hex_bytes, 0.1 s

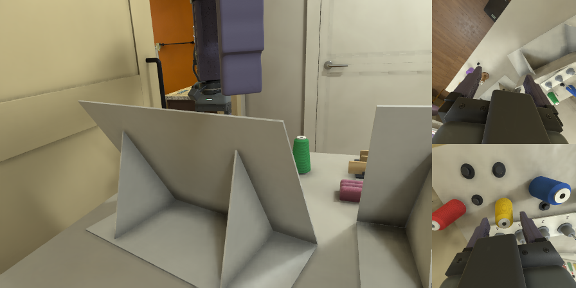R -19 258 879, 0 100 0, 93 0 -36, 68. L 5 25 275, 0 100 0, -21 0 98, 94. Base. Camera 355, -2 31 95, 100 6 0

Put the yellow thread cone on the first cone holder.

7FD7FE85C80080080046B800800800800800800000800800800
